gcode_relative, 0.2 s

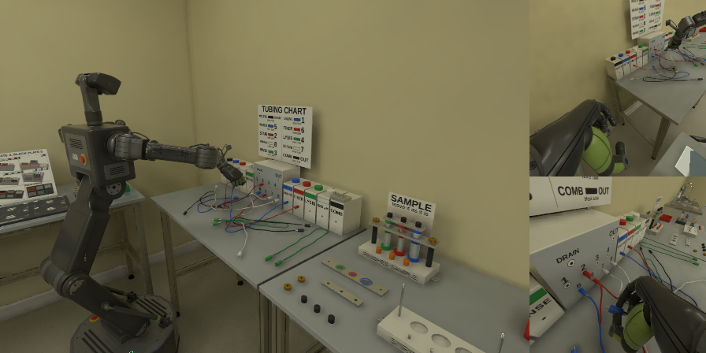R 533 -375 964, 44 9 -89, 0 -100 -9, 2, tips 17 34 106, 19 57 108, 6 45 62, -10 43 56, -22 42 51. L 424 376 1069, -25 -36 -90, -82 57 0, 17, tips 17 -25 106, 17 -70 108, 6 -43 74, -10 -41 66, -21 -39 60. Base. Camera -568 -1357 1445, 77 57 -28, 59 -81 -1

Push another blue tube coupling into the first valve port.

T1 G91 G1 X28.3 Y2.3 Z-6.2 A-0.2 B0.4 C-9.3 S0.0
T1 M100 (thumb) -0.9 -7.0 5.0
T1 M100 (index) -1.1 5.8 5.0
T1 M100 (little) -0.6 0.8 -1.7
T2 G91 G1 X0.0 Y0.4 Z-0.1 A0.0 B0.0 C0.0 S17.1
